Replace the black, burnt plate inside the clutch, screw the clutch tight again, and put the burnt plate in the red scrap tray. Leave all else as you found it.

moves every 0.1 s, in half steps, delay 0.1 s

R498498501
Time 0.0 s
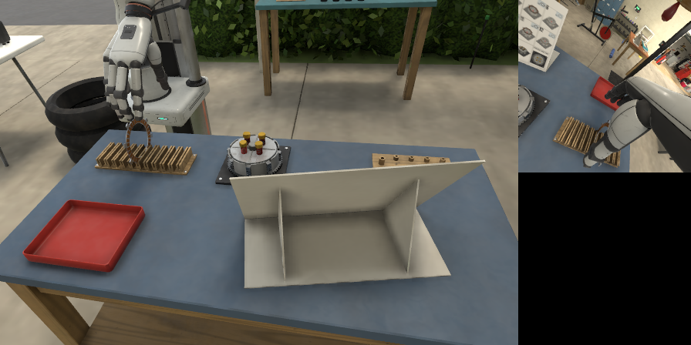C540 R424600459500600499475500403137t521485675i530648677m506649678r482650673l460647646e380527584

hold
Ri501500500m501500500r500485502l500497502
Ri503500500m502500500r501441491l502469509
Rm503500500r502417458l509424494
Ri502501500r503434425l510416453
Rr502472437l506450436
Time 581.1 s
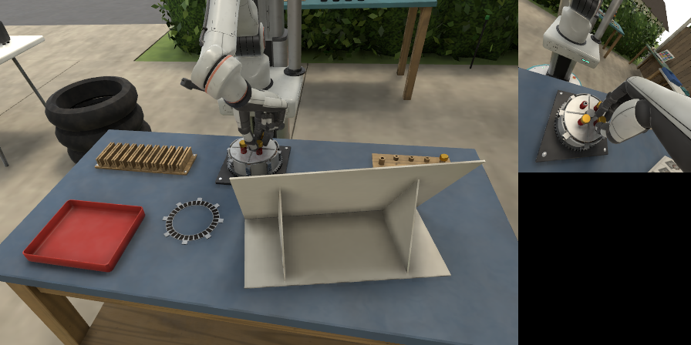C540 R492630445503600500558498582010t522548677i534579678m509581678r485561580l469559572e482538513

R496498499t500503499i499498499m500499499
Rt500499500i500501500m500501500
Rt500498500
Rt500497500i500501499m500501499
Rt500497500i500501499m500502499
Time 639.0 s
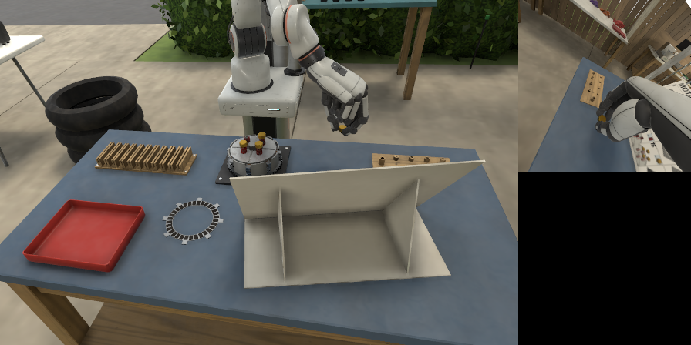C540 R546624450501600498592499460010t521551677i534582678m509582678r486561580l469559572e491518551

R392488511504460501500
R392488513504460501500
R394486512505462504500
R396488512505462504500
R392490511505460504500
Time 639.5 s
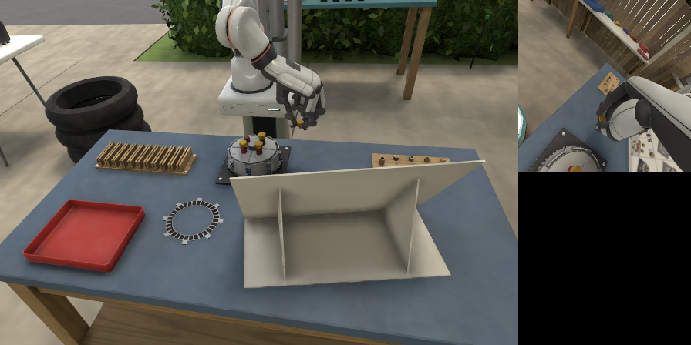C540 R518621453501600498600499496010t521551677i534582678m509582678r486561580l469559572e485519548

R392492511506462502500
R396492510506468502500
R398496511505474504500
R414504509
R431512508
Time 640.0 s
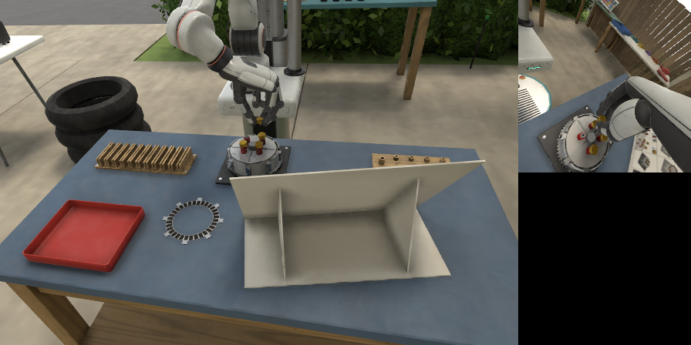C540 R491619457502600498597499525010t521551677i534582678m509582678r486561580l469559572e479521540

R460522507
R482528505503498503500
R495524503
R498518501
R499512502
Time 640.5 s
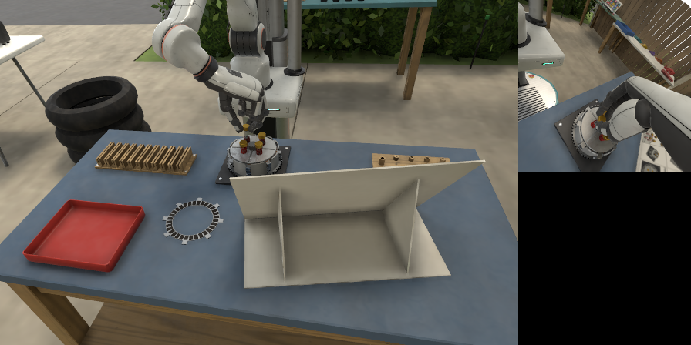C540 R483625458501600500597499526010t521551677i534582678m509582678r486561580l469559572e476523537

R499510504
hold
R499500502
Rt501517494i497490496m500493497
hold
hold
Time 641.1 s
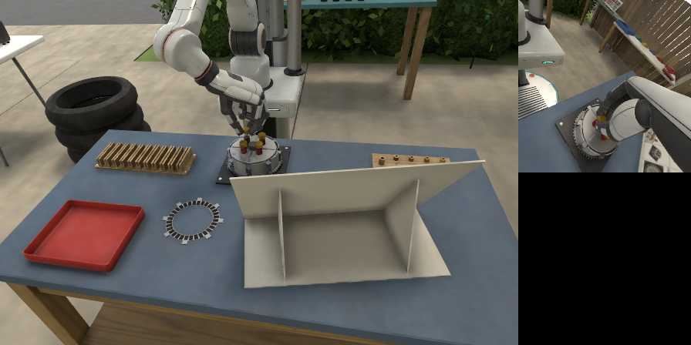C540 R483627458500600501597500526010t521551677i534582678m509582678r486561580l469559572e476524536

R499500502
R499502502
R501504502
R499504502
R499504502
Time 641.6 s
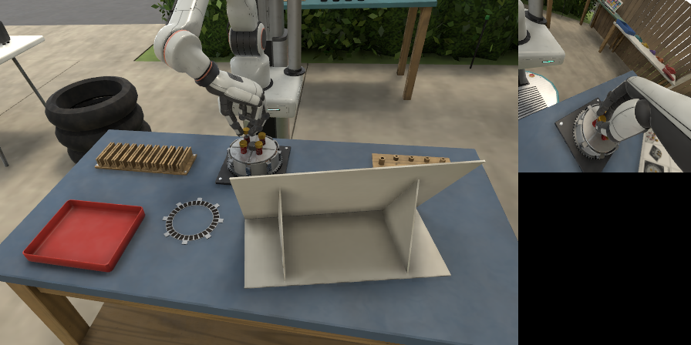C540 R483628458500600501597500526010t521551677i533583678m509582678r486561580l469559572e476524536

R499504502
R499504504
R499504504
R499504502
R499504502
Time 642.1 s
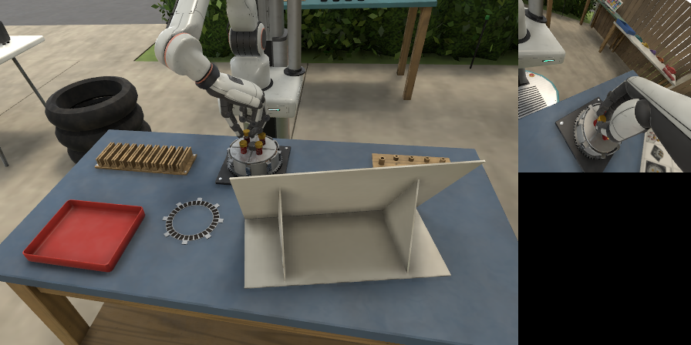C540 R483629458500600500597500526010t521551677i533582678m509582678r486561580l469559572e476524535

R499504502
R499504504
R499498502
hold
hold
hold
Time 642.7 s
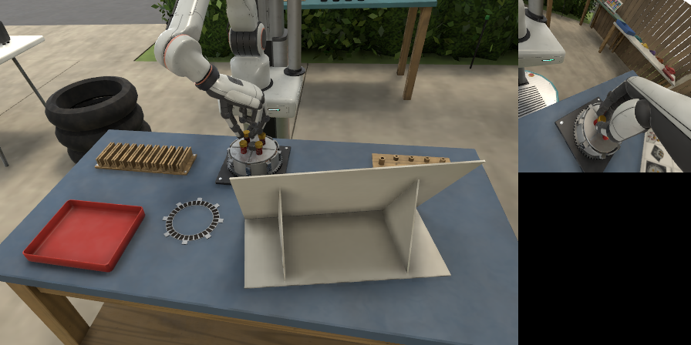C540 R483630458501600500597499526010t521550677i533582678m509581678r486561580l469559572e475524535

hold
hold
R501498504499544502500
R499498504499590502500t501516495i499491497m500494498
R499498504498608501500
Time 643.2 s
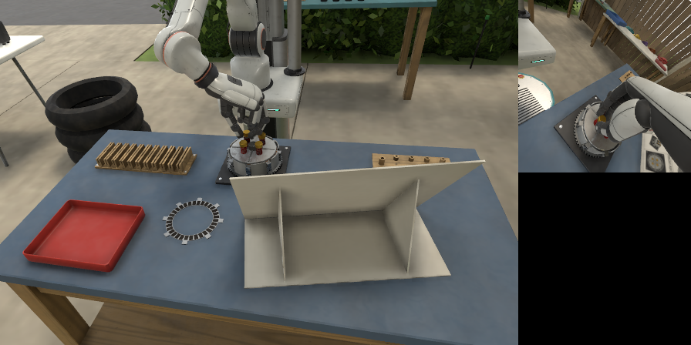C540 R483630458500600501600500505010t521550677i533582678m509582678r486561580l469559572e476523538

R499498504498608501500t501515496i499492498m499495498
R500498506496598501500
R500498506496590501500
R499498504495576503500t502514495i498493497
R499498502497560503500
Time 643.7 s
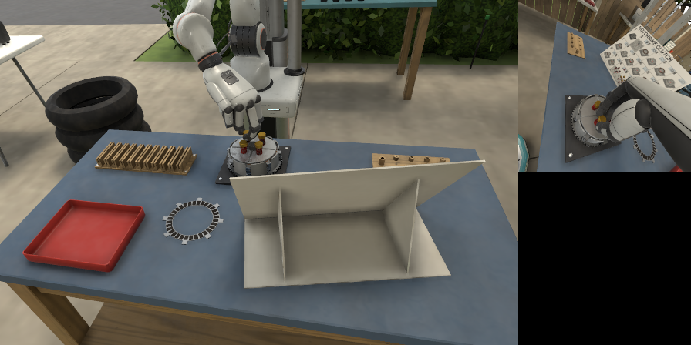C540 R483630458501600501564501423010t520551677i534582678m508582678r486561580l469559572e482516564

R501498502497548503500
R499498502498544501500
R499498504499544502500t502512497i499494498m500496498
R498500501499540502500t503514496i498493498m500495498
R498500501499534502500m499493498
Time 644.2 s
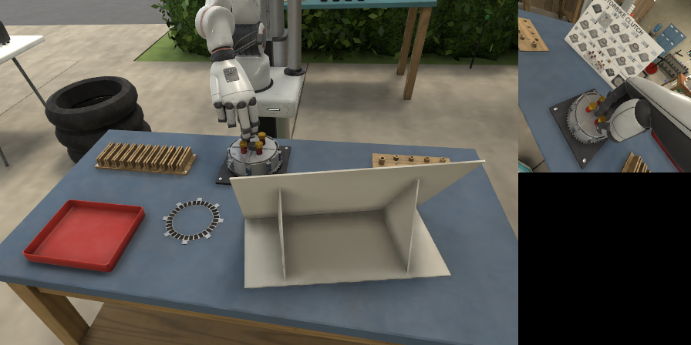C540 R484629459500600500525500403011t519551676i534582677m509584678r486561580l469559572e486515577

R496500501501530502500t505513496
R496502501502530501500m499492497
R498502501502528501500t503511497i499494498m500494497
R497500503502528501500t502513496i499493497m500494497
R499500502501528502500
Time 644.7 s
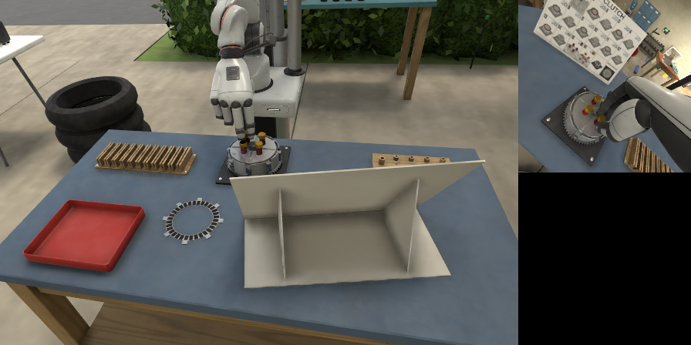C540 R484629459500600500498500400011t522551676i534582678m509583679r486561580l469559572e486516582

R499500502499530502500m499493497
R499500502500530500500
R498500501500532500500
R498500501501534502500
R498500501501534502500
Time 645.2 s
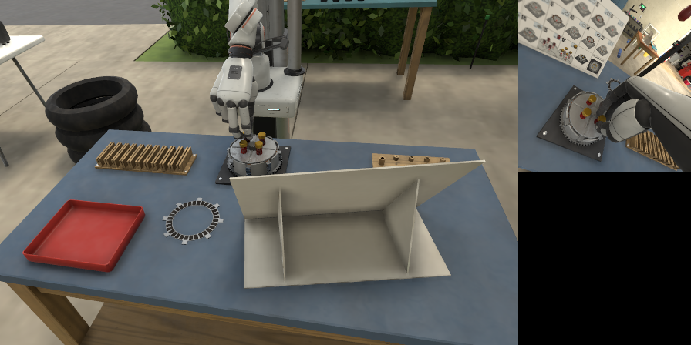C540 R484629459501600500470500405010t522551676i534582678m508583678r486561580l469559572e485516583

R498500501499534502500
R498500501499534502500
R498500501502548501500
R498500501502572501500
R500500500499590502500
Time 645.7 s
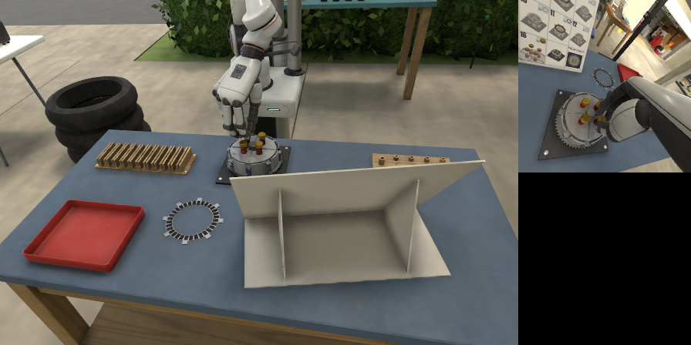C540 R484629459501600500435500424010t523551676i535583678m508582678r486561580l469559572e484515578

R500500500501600502500t499513496
R498500499502606501500
R498500499502606501500
R498500499504606501500
R498500501504606499500
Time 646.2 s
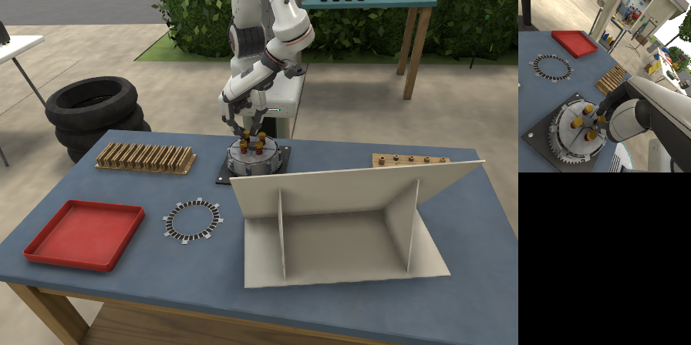C540 R485630458500600498400500509010t522550677i534582677m508581678r486561580l469559572e491518552

R498500501502606499500
R498500501502608499500
R498500501501606498500
R498500501501606498500
R497500503501604496500
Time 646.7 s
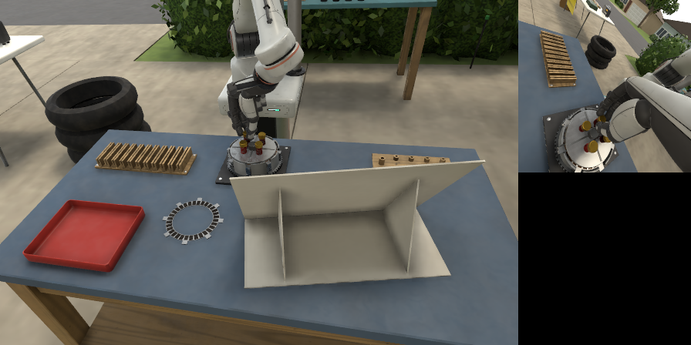C540 R484630458498600499454500589010t521550676i534582677m508581678r486561580l469559572e492528528

R497500503499608496500
R497500503499604496500
R497498503499604496500
R498498501499588496500
R499498502497550497500
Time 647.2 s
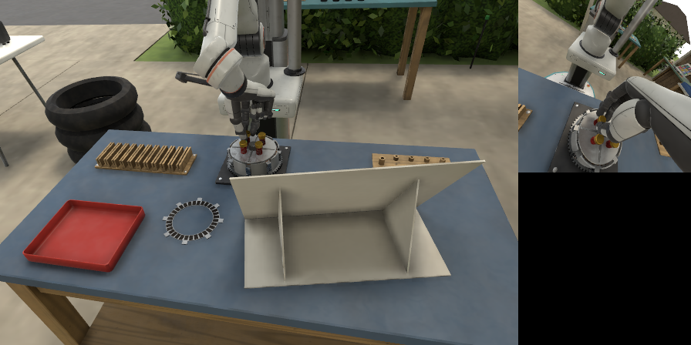C540 R484630457498600501549500587010t521550676i534581677m508581678r486561580l469559572e482531522

hold
hold
R499498502t502512497i498495499m500495498
R497498503t501505499i499498499m500498499
Rt500499500i501500500m500501500
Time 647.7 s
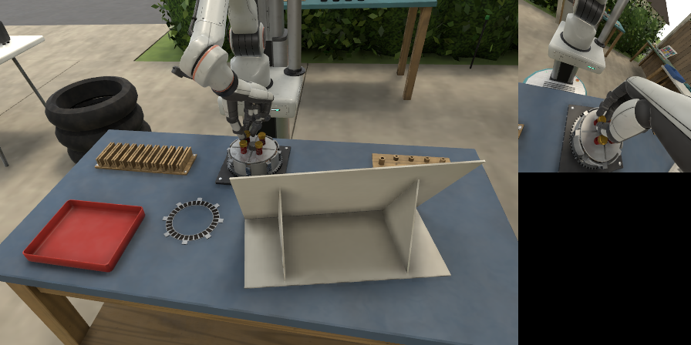C540 R483630458499600500561500580011t520550677i534581677m508582678r486561580l469559572e479530524

Ri501501500
Rt500499500i500502500m500502500
Rt500499500i500503500m500502500
Rt501498500i500503500m500503500
R499500502i500501500
Rr500500501l500500501
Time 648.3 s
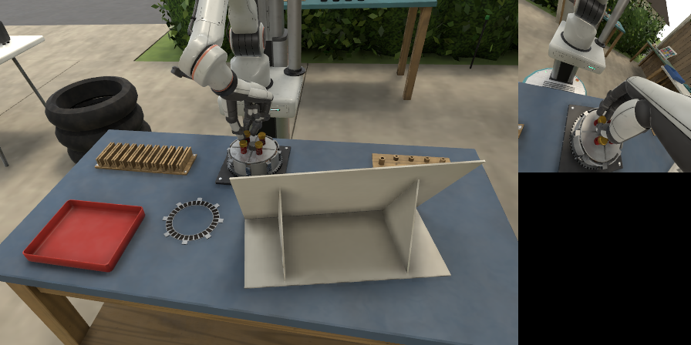C540 R483630458499600500560500580017t520547677i534584677m508585678r486561580l469559572e479530524

R499496502501492498500i500501501m500501500r500500504l500499502
R499488502501456498500m501501500r500496508l501497507
R502482501500416500500i499502500r500498505l500498504
R504484501500396500500r500496506l501498507
R504490501502394501500r500498505l501499506
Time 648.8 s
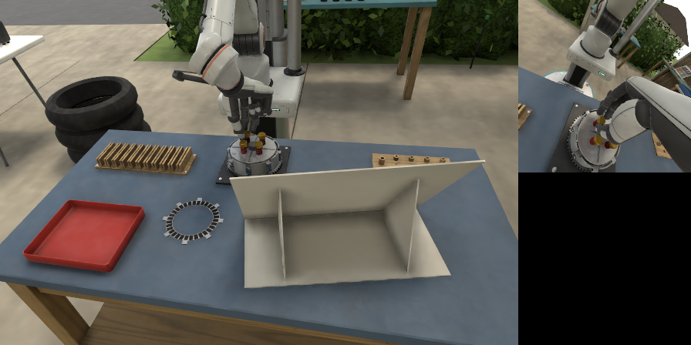C540 R483628458501600499532500595020t521546677i534586678m509587678r486558587l469557578e482530523

R502496501501392502500l501499505
R502498501501390502500r500500503
R501496502501392502500r500501502l500500501
R501496502501396502500
R501498502501394502500
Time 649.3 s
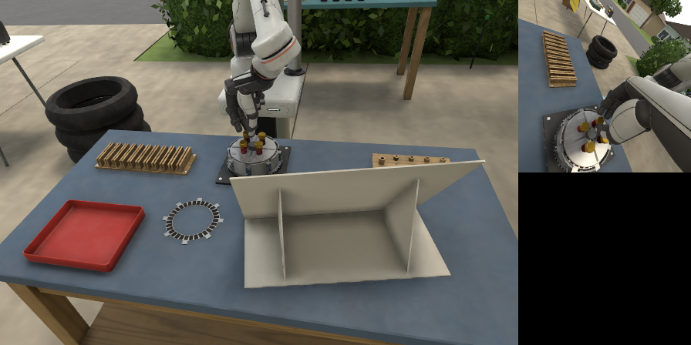C540 R484627458501600500437501578020t521546677i533587678m509587678r486556593l470555584e492526530

R501498504499390502500
R500496506500392500500
R500496506500392500500
R499498504498394499500
R501498504498394499500
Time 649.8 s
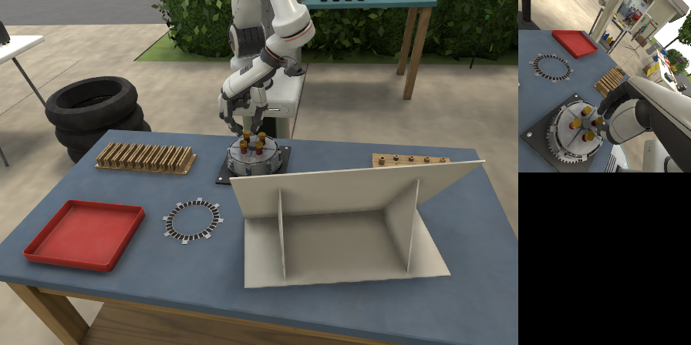C540 R485627458500600502401500489020t521546677i533587678m509587678r486557593l470556584e490517554

R500496506498398499500
R498498506499402498500
R498498506497422497500
R499496504496448499500
R499496502496460499500
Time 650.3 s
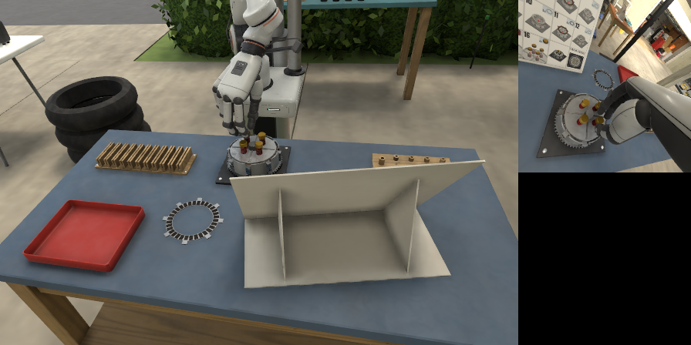C540 R484627459499600502447501415020t521546677i533587678m509587678r486557593l470556584e484516579

R498498501499464498500
R497500503499464498500
R498498501499464498500
R498498501499468498500
R498498501499470498500
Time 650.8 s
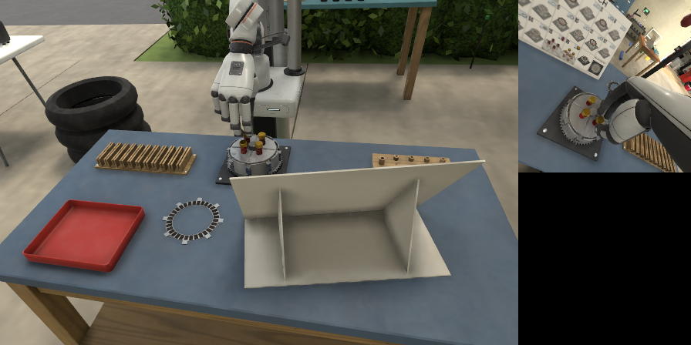C540 R484627459498600501480500402020t521546677i533587678m509587678r486557593l470556584e485516584

R498498501499472498500
R498498501499472498500
R498498499499472498500
R498500499499472498500
R498500499501472498500
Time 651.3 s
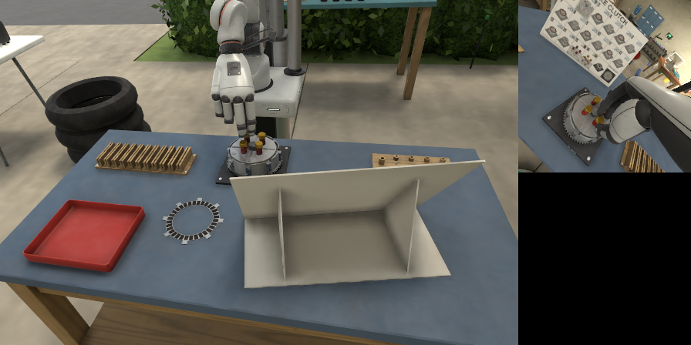C540 R484626459498600499508500400020t521546677i533587678m509587678r486557593l470556584e486516584

R498500501501468498500
R498498501501462498500
R498498501499458498500
R498498499499458498500
R498500499501456498500
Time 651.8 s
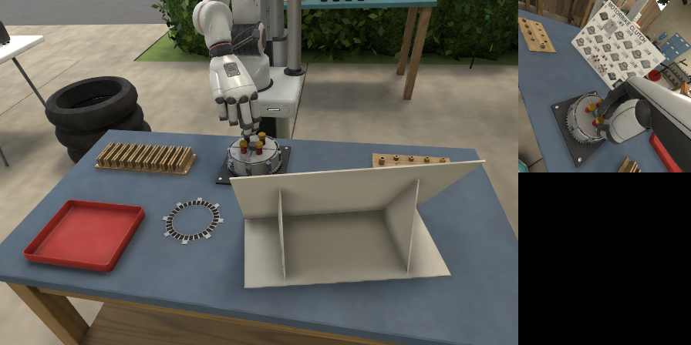C540 R484626459499600499540499408020t521546677i533587678m509587678r486557593l470556584e486515578

R498500499501446498500
R496500501501432498500
R496502501501422498500
R496506501502410499500
R496510499502400499500
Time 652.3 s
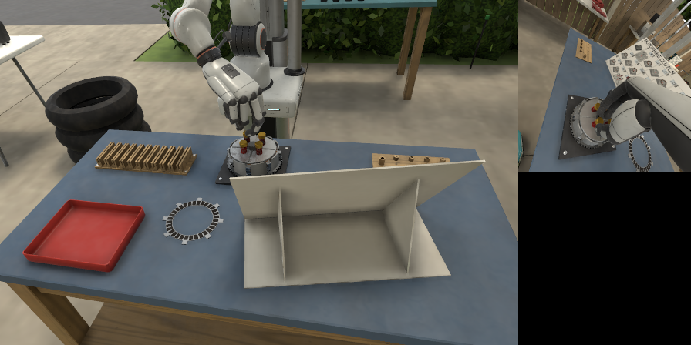C540 R483626458499600497583499445020t521546677i533587678m509587678r486557593l470556584e482516562

R496516499504394499500
R498518499504402499500
R498514499504440499500
hold
R498504506506498502500
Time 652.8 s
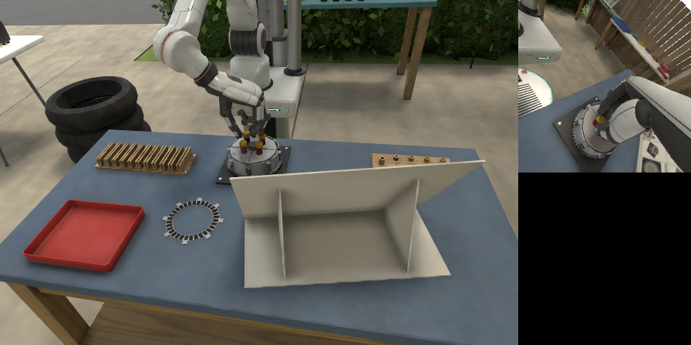C540 R483629457502600496597499525020t521546677i533587678m509586677r486557593l470556584e475523538

Rm500503501
hold
Rt501503500i500499501m500500501
R501502502t501503499i500501500m500501500
Rt501507498i500498499m500498499r500500498l501500498
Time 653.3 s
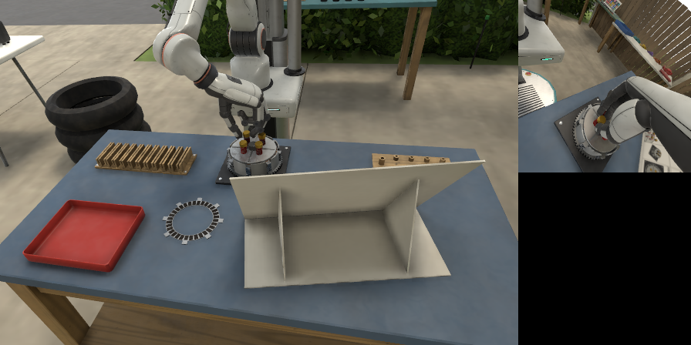C540 R483629458502600498597498526017t521547677i533587678m509585677r486557593l470556584e475524536

Rt501511497i499495498m500496499r500500496l501501496
R499502502499506502500t501514496i499494498m500495498r500500496
R501502504499544502500m500495499r500500496l501501496
R500502506499586502500r500500496l501501497
R500502506499604502500r500501496l500501497
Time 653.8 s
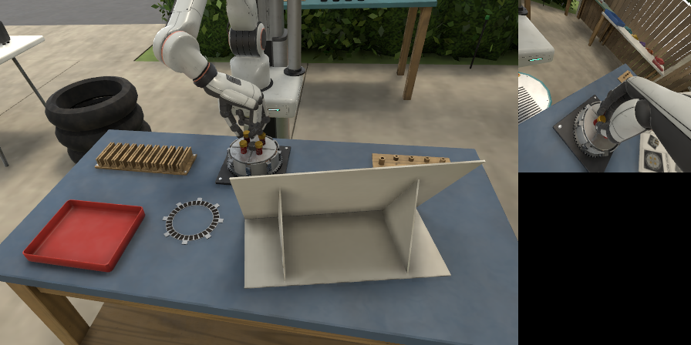C540 R483630458501600499600499495012t521551676i533584677m509583677r486557587l470557579e476520544

R502502507498606501500r499501496l500501497
R503502505496598501500r499501496l500501497
R503502505496590501500
R503502505498578501500i500497500r500501497l500501497
R501502504497558503500
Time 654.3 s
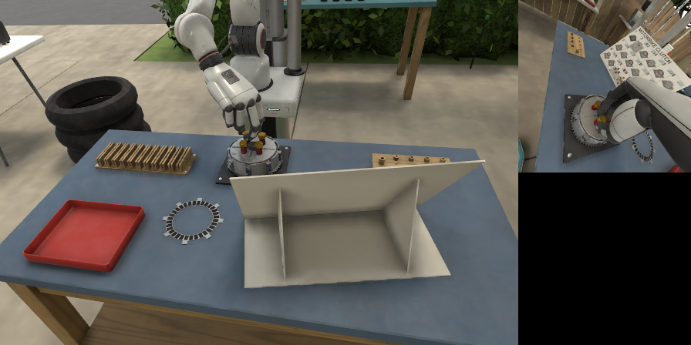C540 R483630458500600499565499424012t521551676i533584677m509583677r486558582l469559575e483516565

R501502502497544503500m499495498r500502498
R501502502497540503500
R501502502499540502500
R501502502499540502500t503511497r499502499
R499504502499534502500
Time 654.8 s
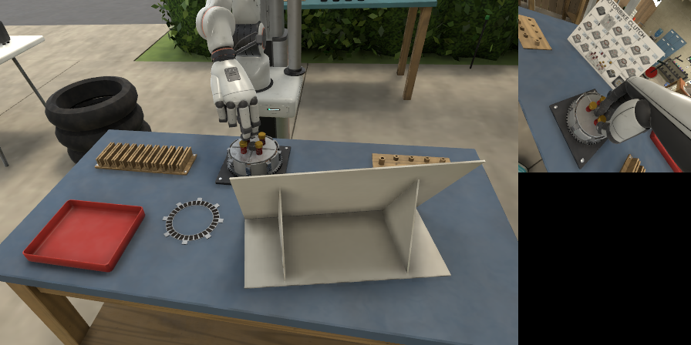C540 R483629459498600498529499404011t520551676i534583677m509583677r486560580l469559573e486515578

R499504502499530502500
R499504502499526502500
R500502500499524502500
R500502500501526502500i499496498
R500502500502526501500
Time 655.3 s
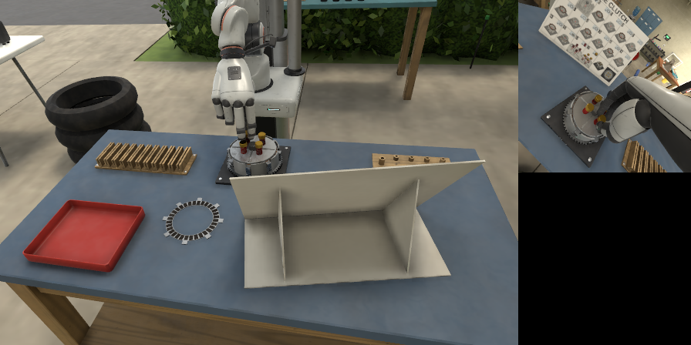C540 R483630459497600498503498400011t521552676i534584677m508583677r485561580l469559573e486516583

R502502501499526502500
R500502500499526502500
R500502500499528502500
R500502500499532502500
R500502500499536502500
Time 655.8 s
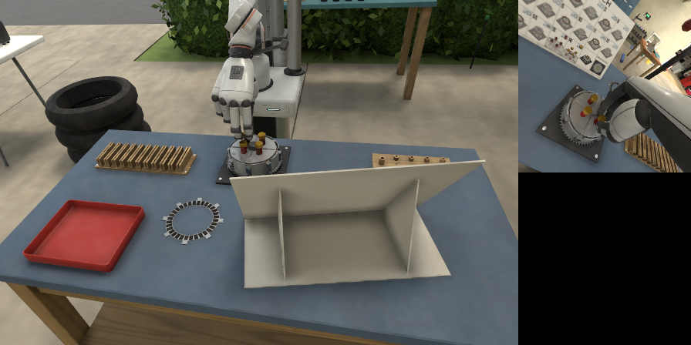C540 R484630459497600499478498403011t521552676i534584677m508582677r485561580l469559573e485516583

R500502500499538502500
R501502498501538502500
R501502498501538502500
R499502498499554502500
R499502498499576502500
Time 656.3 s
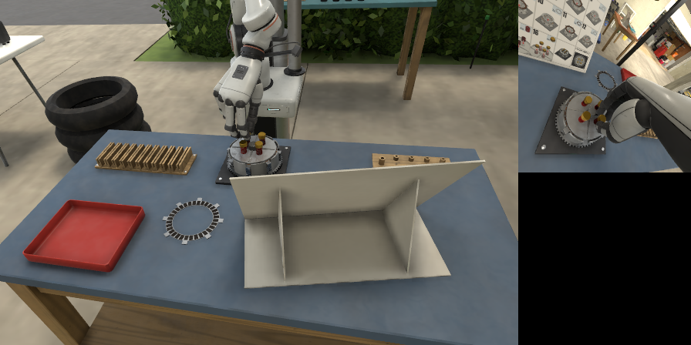C540 R484630459497600500444498417011t522552676i534585677m508582677r485561580l469559573e484515578

R499500498501592502500
R499500498501600502500
R497502497501604504500
R497502497503606503500
R495502496504604501500
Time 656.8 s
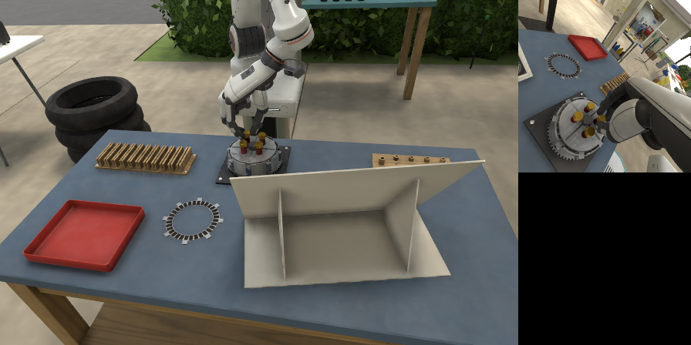C540 R485630458498600502400498491010t522551676i534585677m508581677r485561580l469559573e490517555

R494502498502608501500
R494502500501608502500
R494502500504606501500
R493502502502606499500
R493502502502610499500
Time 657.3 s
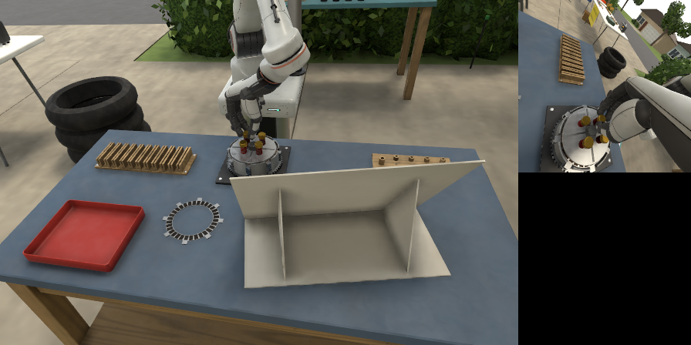C540 R485630458501600504438498579010t522551676i534584677m508581677r485561580l469559573e493527529

R493500504502608501500
R493502504502608501500
R494502506501606498500
R494500506499608498500
R496500507499588498500
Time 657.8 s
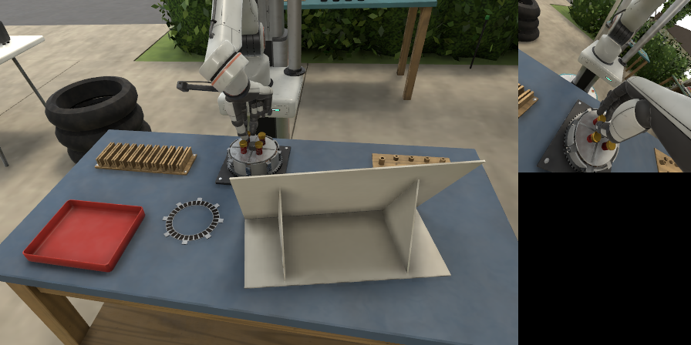C540 R484630457504600501533497594010t522551676i534584677m508581676r485561580l469559573e483532520

R498500508499546498500
R498500506499514498500
R498500506501502498500
hold
hold
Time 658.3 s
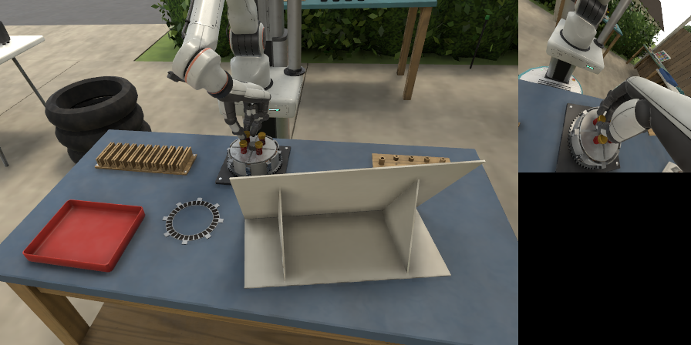C540 R483630457506600500560497580010t521551676i534584677m508581677r485561580l469559573e478530523

hold
R498500506t501508498i499496499m501498499
Rt500503500i500499500m500499500
R498500506500492500500t500499500i500501500m500501500
R498492506500456500500t500499500i500502500
R499484502500416500500m500502500
R500484500501398502500i500500499
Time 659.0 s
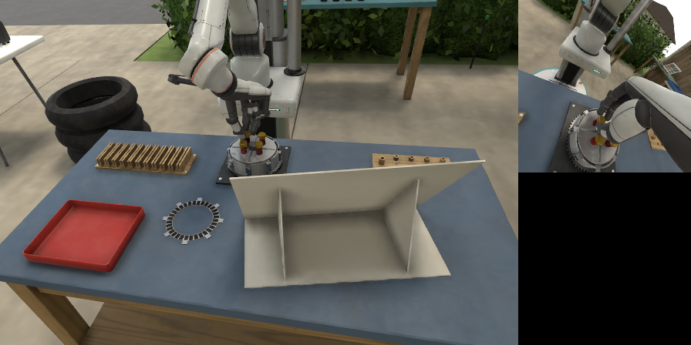C540 R483629458507600500540497592015t521548677i534586677m508583677r485561580l469559573e479531522

R502490499501394502500i500498500
R502494499501394502500i500498500
R502496501501394504500t500498500i500500501m500502500r500500504l500500503
R501498502501394504500i500502501m501503501r500499506l500499505
R503498503501394502500t500498500r501495507l501498505
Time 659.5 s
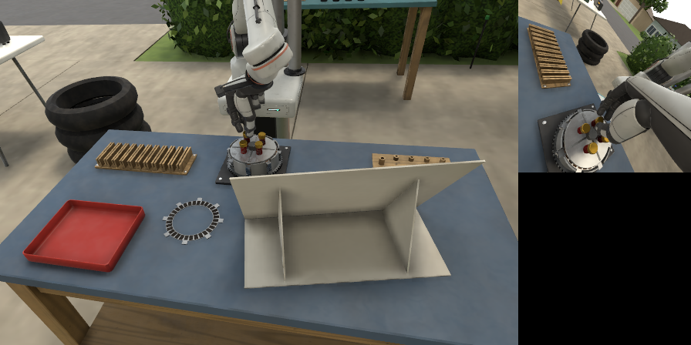C540 R484627458504600505445498584016t521548676i534585677m508584677r485561582l469559575e490529525

R501496502499392502500r500497507l502496506
R501496502498392501500t500499500i500501500m500501500r500501505l501497505
R501496504498392501500r500501505l501499505
R501496504498394501500
R501496504498394499500
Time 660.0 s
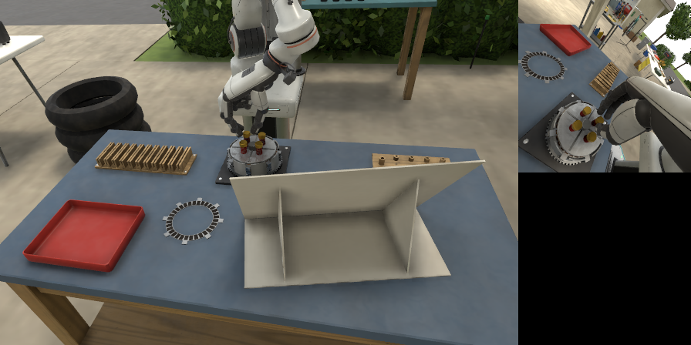C540 R485628458497600506400498498019t521546676i534587678m509587678r486558592l470555583e493520546

R500496506498396499500r500499501l500500501
R498496506498398499500
R500496506497406497500
R499496504497424497500
R499496504496446499500
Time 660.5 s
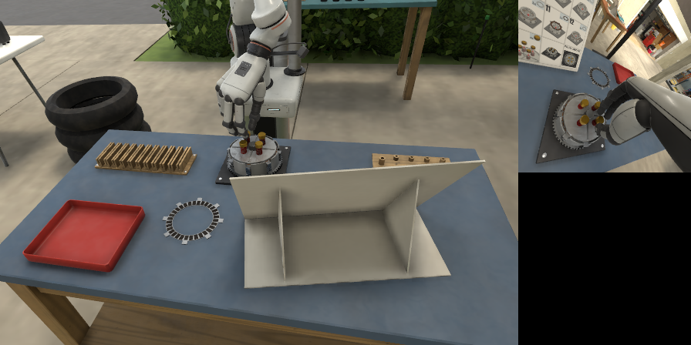C540 R485627459494600502442498419019t521546676i534587678m509587678r486557594l470555585e484515574

R499496504496456499500
R497496503497460497500
R498498501499460498500
R498498501499462498500
R498498501499468498500
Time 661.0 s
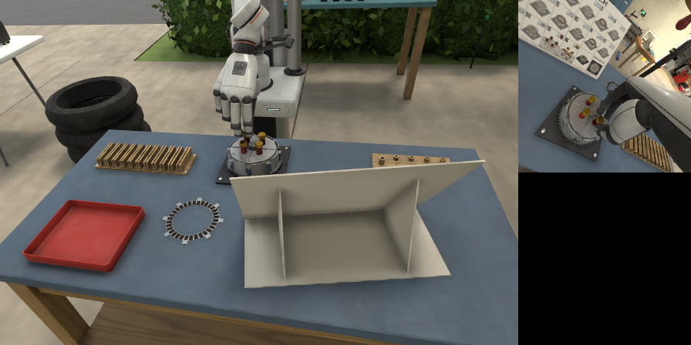C540 R485627459494600499479498402019t521546676i534587678m509587678r486557594l470555585e484516584

R496496501499474498500
R498498501499474498500
R498498501499474498500
R498498499498474499500
R498498499501476498500
